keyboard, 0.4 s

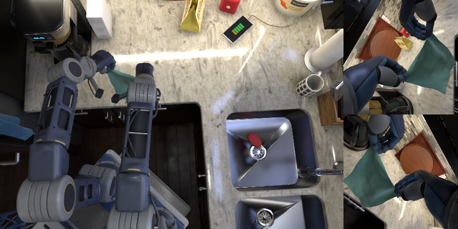R -96 909 295, 0 100 1, -3 -1 100, 0, tips 13 39 102, 17 49 105, 3 47 104, -10 44 102. L -213 907 331, 1 100 1, -56 2 -83, 0, tips 14 -37 102, 18 -48 105, 3 -46 104, -10 -44 102. Camera 2110, 0 98 19, 100 0 0

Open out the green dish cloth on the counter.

R> d14 f53 w43 L> d13 f53 w45
